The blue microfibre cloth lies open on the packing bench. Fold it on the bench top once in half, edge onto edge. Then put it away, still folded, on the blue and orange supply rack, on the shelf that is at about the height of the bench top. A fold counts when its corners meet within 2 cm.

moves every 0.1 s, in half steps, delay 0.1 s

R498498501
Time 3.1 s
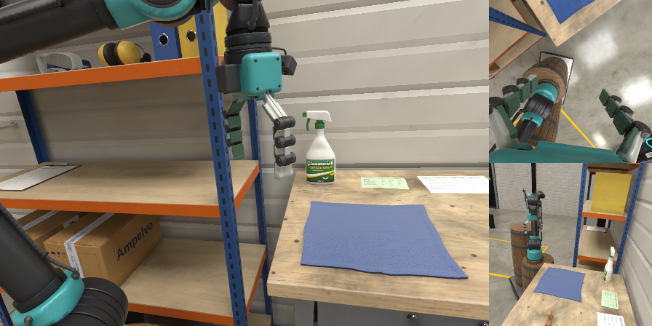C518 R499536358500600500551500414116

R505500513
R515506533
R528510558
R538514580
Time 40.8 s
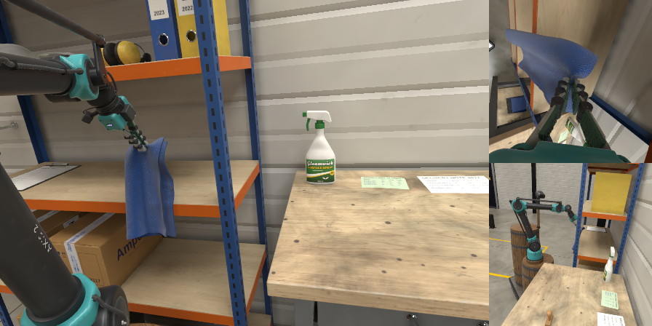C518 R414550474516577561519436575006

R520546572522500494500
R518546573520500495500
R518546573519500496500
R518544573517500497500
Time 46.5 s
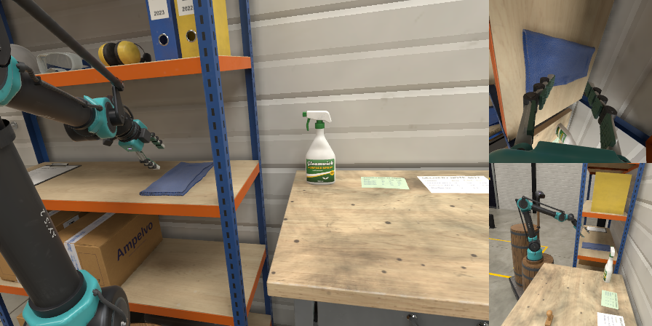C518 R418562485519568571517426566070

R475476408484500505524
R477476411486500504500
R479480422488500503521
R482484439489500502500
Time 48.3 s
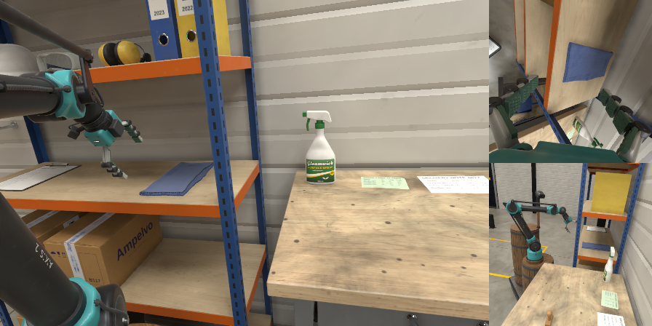C518 R410555457516579559520439576116

hold
hold
hold
hold
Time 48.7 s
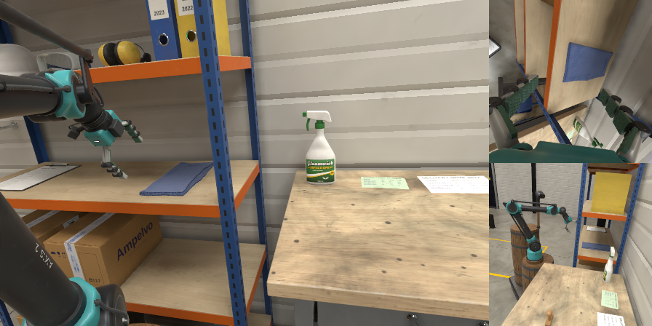C518 R410555457516579559520439576116

done
